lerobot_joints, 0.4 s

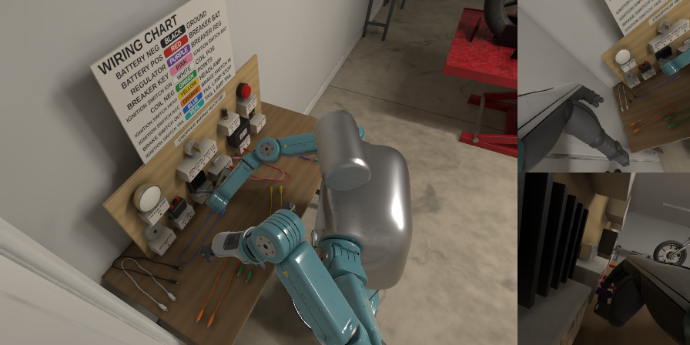R joints 94 -8 -122 49 -117 115 -12, 599 -174 855, 36 -49 -79, -29 -87 41, 0, tips 16 35 106, 18 56 109, 6 45 63. L joints 33 123 32 108 125 -92 32, 328 341 1283, 0 0 -100, -100 0 0, 96, tips 15 12 123, 21 -106 124, 4 -106 125. Torso joints 234. Base. Camera 171 576 1927, 20 -59 -78, -97 -25 -6
{"right_j1.pos": 94.2, "right_j2.pos": -8.1, "right_j3.pos": -122.4, "right_j4.pos": 48.5, "right_j5.pos": -116.6, "right_j6.pos": 114.9, "right_j7.pos": -12.0, "right_grip.pos": 0, "right_thumb_x.pos": 15.7, "right_thumb_y.pos": 35.0, "right_thumb_z.pos": 105.6, "right_index_x.pos": 18.4, "right_index_y.pos": 56.1, "right_index_z.pos": 108.9, "right_middle_x.pos": 6.4, "right_middle_y.pos": 44.8, "right_middle_z.pos": 63.2, "left_j1.pos": 33.3, "left_j2.pos": 123.5, "left_j3.pos": 31.9, "left_j4.pos": 107.6, "left_j5.pos": 124.9, "left_j6.pos": -92.3, "left_j7.pos": 32.1, "left_grip.pos": 100, "left_thumb_x.pos": 15.1, "left_thumb_y.pos": 12.0, "left_thumb_z.pos": 123.1, "left_index_x.pos": 21.2, "left_index_y.pos": -105.6, "left_index_z.pos": 124.2, "left_middle_x.pos": 4.1, "left_middle_y.pos": -106.2, "left_middle_z.pos": 125.3, "t1.pos": 234.3, "forward.pos": 0.0, "left.pos": 0.0, "turn_left.pos": 0.0}

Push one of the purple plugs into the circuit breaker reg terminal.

{"right_j1.pos": 94.2, "right_j2.pos": -8.5, "right_j3.pos": -122.5, "right_j4.pos": 47.1, "right_j5.pos": -116.9, "right_j6.pos": 114.3, "right_j7.pos": -12.9, "right_grip.pos": 0, "right_thumb_x.pos": 19.7, "right_thumb_y.pos": 53.1, "right_thumb_z.pos": 94.6, "right_index_x.pos": 23.1, "right_index_y.pos": 35.9, "right_index_z.pos": 93.5, "right_middle_x.pos": 6.4, "right_middle_y.pos": 44.7, "right_middle_z.pos": 63.2, "left_j1.pos": 33.0, "left_j2.pos": 123.5, "left_j3.pos": 31.9, "left_j4.pos": 107.5, "left_j5.pos": 124.9, "left_j6.pos": -92.1, "left_j7.pos": 32.0, "left_grip.pos": 100, "left_thumb_x.pos": 15.1, "left_thumb_y.pos": 12.0, "left_thumb_z.pos": 123.1, "left_index_x.pos": 21.2, "left_index_y.pos": -105.6, "left_index_z.pos": 124.2, "left_middle_x.pos": 4.1, "left_middle_y.pos": -106.2, "left_middle_z.pos": 125.3, "t1.pos": 234.4, "forward.pos": 0.0, "left.pos": 0.0, "turn_left.pos": 0.0}
